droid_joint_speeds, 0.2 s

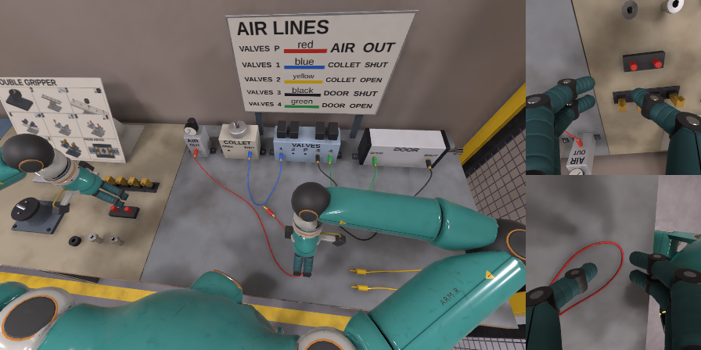R joints 90 79 -63 141 -70 89 85, 265 -197 78, -21 1 -98, -98 3 21, 35, tips 0 -27 145, 12 25 147, -12 26 147. L joints 85 106 -49 132 -70 89 132, 348 321 164, 10 -1 -99, 16 99 1, 40, tips 0 29 145, 12 -28 147, -12 -28 146. Torso joints 449. Base. Camera 106 -171 732, 51 14 -85, 13 -99 -8

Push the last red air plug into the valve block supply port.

[0.01, -0.08, -0.02, -0.08, -0.05, -0.02, 0.12, 0.78, 0.000, 0.025, 0.000, 0.000, -0.020, 0.002, 0.000, -0.026, 0.000, 0.00, 0.00, 0.00, 0.00, 0.00, 0.00, 0.00, 0.69, 0.000, 0.000, 0.000, 0.000, 0.000, 0.000, 0.000, 0.000, 0.000, 0.000, 0.000, 0.000, 0.00]
